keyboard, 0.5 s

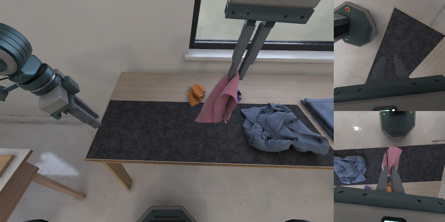R 172 196 296, 0 100 0, -97 0 23, 10. L -236 363 276, 23 96 13, -50 0 87, 28. Base. Head 0 49. Camera 639, 0 75 66, 100 0 0

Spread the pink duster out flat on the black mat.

R> x5 B 0 19 0.0
